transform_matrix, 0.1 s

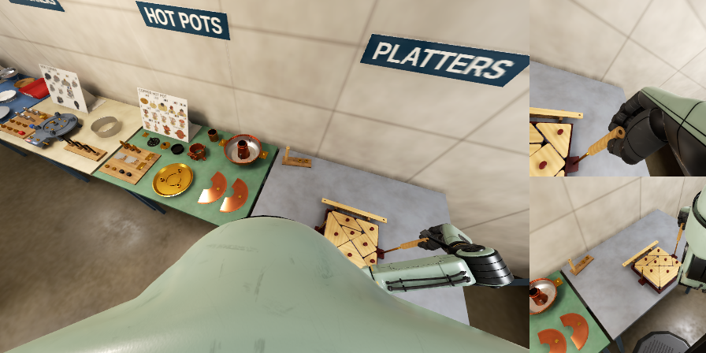R 239 -596 1126, 4 -1 -100, 60 -80 3, 10, tips 19 39 148, 31 69 150, 8 67 150, -14 52 67. Base. Camera 99 -1 1807, 54 -1 -84, -1 -100 0
matrix: 0.797 0.602 0.044 0.239 0.603 -0.798 -0.010 -0.596 0.029 0.034 -0.999 1.126; gripper: 0.010; thumb: 0.019 0.039 0.148; index: 0.031 0.069 0.150; middle: 0.008 0.067 0.150; ring: -0.014 0.052 0.067
base: 0.000 0.000 0.000

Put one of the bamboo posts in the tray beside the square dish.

matrix: 0.797 0.602 0.043 0.239 0.603 -0.798 -0.009 -0.596 0.029 0.033 -0.999 1.112; gripper: 0.000; thumb: 0.023 0.057 0.142; index: 0.028 0.054 0.144; middle: 0.008 0.062 0.147
base: 0.000 0.000 0.001
